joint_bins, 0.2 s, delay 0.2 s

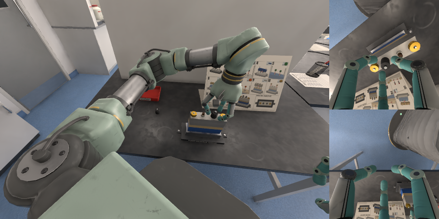R joints 94 45 -60 133 -122 145 126, 325 -206 1032, 0 0 -100, 0 100 0, 41, tips 0 -29 146, 24 14 146, -24 14 146. L joints 89 22 -70 102 -141 141 143, 463 74 985, 0 0 -100, -46 89 0, 39, tips 0 27 147, 23 -13 147, -23 -19 147. Torso joints 296. Base. Head 37 46. Camera 84 44 1332, 56 42 -72, 60 -80 0

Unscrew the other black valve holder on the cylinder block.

128 128 129 129 128 128 129 73 128 128 128 128 128 128 128 128 128 137 129 116 128 146 111 55 73 128 128 128 128 128 128 152 132 127 128 128 128 128 128 128
